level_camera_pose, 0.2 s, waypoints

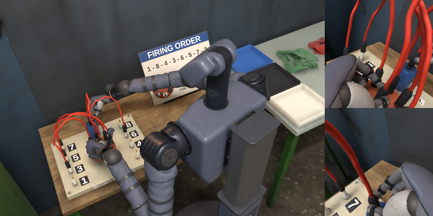R -412 1064 1053, -45 65 -62, -83 -5 55, 4, tips 18 33 124, 16 59 125, 7 45 62, -10 44 56, -22 42 51. L -349 1083 911, 4 62 79, 99 6 -9, 4, tips 16 -34 124, 19 -61 125, 7 -45 62, -10 -43 56, -22 -42 50. Base. Camera 1218, -4 70 71, 100 6 0
R397766513455565438417495555004t500500500i500500500m500500500r500500500l500500500 L413771478504562579599506491004t500500500i500500500m500500500r500500500l500500500 B500500500

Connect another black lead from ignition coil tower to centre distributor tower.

R397770513456565438417496555000t501532485i507467483 L413775478504562578599505490000t502469486i503531484l501500500
